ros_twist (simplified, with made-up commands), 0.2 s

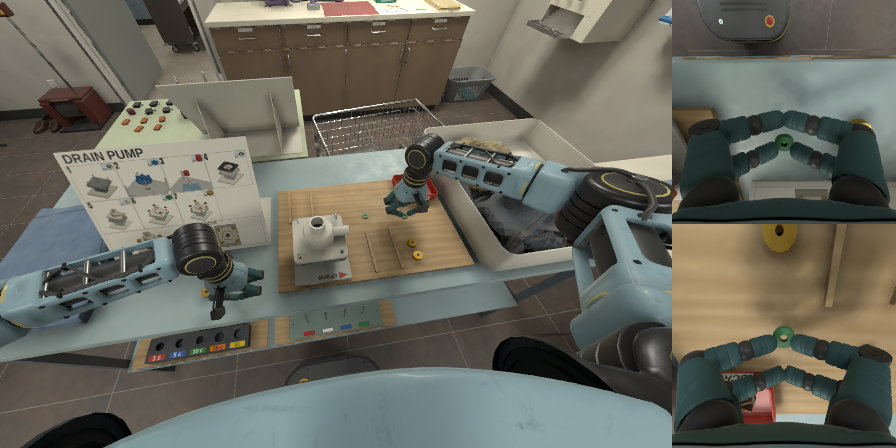R 519 -277 39, 0 -1 -100, 1 100 -1, 11, tips 19 -13 108, 19 13 108, -19 6 108, -19 -6 108. L 345 192 28, 1 0 -100, 1 100 0, 0, tips 19 6 108, 19 -6 108, -19 -13 108, -19 14 108. Base. Head -9 54. Camera 126 -11 582, 57 -9 -82, -15 -99 0

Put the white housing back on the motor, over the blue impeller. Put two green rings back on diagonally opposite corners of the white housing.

right_twist: {linear: {x: -0.009, y: 0.075, z: 0.138}, angular: {x: 0.00, y: -0.01, z: -0.40}}
right_gripper: {position: 0.000}
right_thumb: {thumb_x: 0.000, thumb_y: 0.000, thumb_z: 0.000}
right_index: {index_x: 0.000, index_y: 0.000, index_z: 0.000}
right_middle: {middle_x: 0.000, middle_y: 0.000, middle_z: 0.000}
right_ring: {ring_x: 0.000, ring_y: 0.000, ring_z: 0.000}
left_twist: {linear: {x: 0.007, y: -0.056, z: 0.150}, angular: {x: 0.00, y: 0.00, z: -0.39}}
left_gripper: {position: 0.000}
left_thumb: {thumb_x: 0.000, thumb_y: 0.000, thumb_z: 0.000}
left_index: {index_x: 0.000, index_y: 0.000, index_z: 0.000}
left_middle: {middle_x: 0.000, middle_y: 0.000, middle_z: 0.000}
left_ring: {ring_x: 0.000, ring_y: 0.000, ring_z: 0.000}
cmd_vel: {linear: {x: 0.000, y: 0.000}, angular: {z: 0.00}}
head: {pan: 0.00, tilt: 0.00}
